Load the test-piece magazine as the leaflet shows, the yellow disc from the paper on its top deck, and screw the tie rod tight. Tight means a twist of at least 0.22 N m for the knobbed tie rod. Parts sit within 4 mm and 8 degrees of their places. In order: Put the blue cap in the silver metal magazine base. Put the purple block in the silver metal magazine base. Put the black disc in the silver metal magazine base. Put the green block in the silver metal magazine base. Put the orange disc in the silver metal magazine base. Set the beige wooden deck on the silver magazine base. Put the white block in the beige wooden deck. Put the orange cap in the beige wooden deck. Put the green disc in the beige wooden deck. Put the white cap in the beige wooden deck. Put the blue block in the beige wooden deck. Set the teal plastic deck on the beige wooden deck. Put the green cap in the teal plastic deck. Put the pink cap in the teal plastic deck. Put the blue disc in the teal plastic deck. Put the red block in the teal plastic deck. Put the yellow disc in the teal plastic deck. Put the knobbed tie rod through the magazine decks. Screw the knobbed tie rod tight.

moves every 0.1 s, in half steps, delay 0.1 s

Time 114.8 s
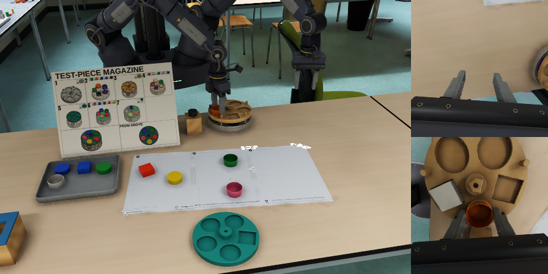C532 R506667556501600500547499412048e449554557 L586644553500600501401499510049e544539600

R496510501
R495508503
hold
hold
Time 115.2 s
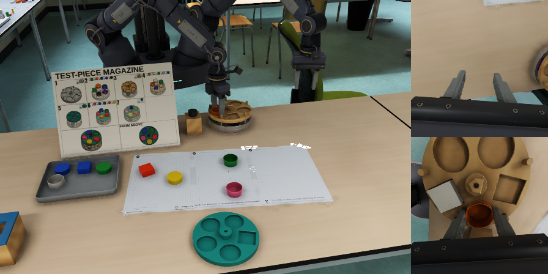C532 R506669556501600500547499412048e449554557 L586644553500600501401499510049e544539600

R498502502
hold
R498502502500500500507
hold
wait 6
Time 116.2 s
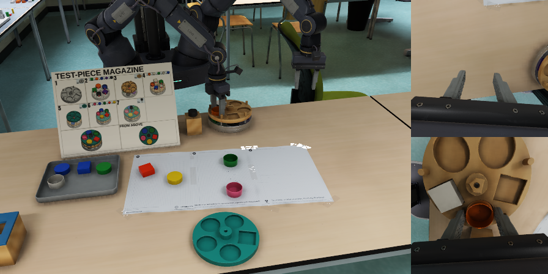C532 R505669556501600500547499412055e449555557 L586644553500600501401499510049e544539600

hold
hold
R498488502
R498478502
R498462500
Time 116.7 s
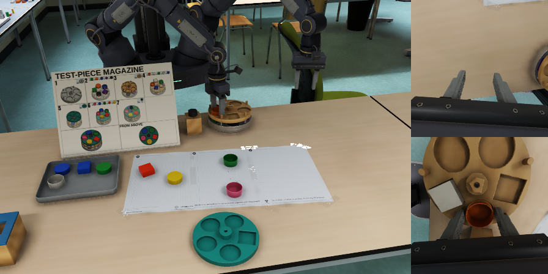C532 R505668556501600500547499412055e449554557 L586644553500600501401499510049e544539600

R499446496
R503436476
R505438454
R504462429
